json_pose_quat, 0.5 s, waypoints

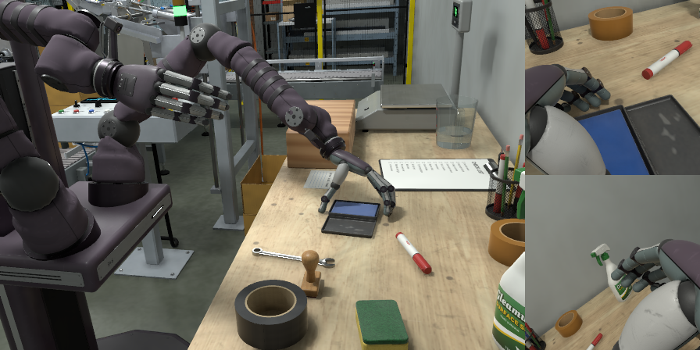R 495 -230 342, 74 52 -42, 62 -77 14, 114, tips 15 -24 137, 21 109 141, 4 109 141, -13 110 136, -28 111 118. L 727 18 13, 1 -52 -86, -99 12 -8, 114, tips 15 32 133, 21 -117 136, 4 -117 136, -12 -118 131, -29 -118 114. Camera 777 -994 519, -23 90 -37, 97 22 -7
{"right": {"position": [0.495, -0.230, 0.342], "rotation": [0.124, -0.782, -0.316, -0.523], "gripper": 0.114, "thumb": [0.015, -0.024, 0.137], "index": [0.021, 0.109, 0.141], "middle": [0.004, 0.109, 0.141], "ring": [-0.013, 0.110, 0.136], "little": [-0.028, 0.111, 0.118]}, "left": {"position": [0.727, 0.018, 0.013], "rotation": [0.171, 0.632, -0.728, 0.206], "gripper": 0.114, "thumb": [0.015, 0.032, 0.133], "index": [0.021, -0.117, 0.136], "middle": [0.004, -0.117, 0.136], "ring": [-0.012, -0.118, 0.131], "little": [-0.029, -0.118, 0.114]}}

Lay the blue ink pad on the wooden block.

{"left": {"position": [0.728, 0.018, 0.017], "rotation": [0.172, 0.632, -0.727, 0.205], "gripper": 0.101, "thumb": [0.015, 0.016, 0.140], "index": [0.021, -0.100, 0.140], "middle": [0.004, -0.100, 0.141], "ring": [-0.012, -0.101, 0.136], "little": [-0.028, -0.101, 0.121]}}
